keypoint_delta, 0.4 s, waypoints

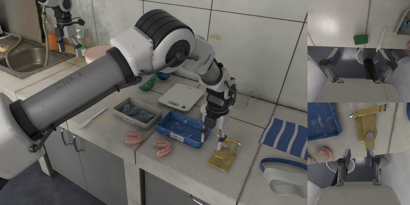R 199 568 614, 2 100 1, 76 -1 -65, 46. L -376 427 1039, 0 100 0, 84 0 -54, 96. Camera 676, 0 55 83, 100 0 0

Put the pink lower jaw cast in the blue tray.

R409508530496500556519498446 L500501500
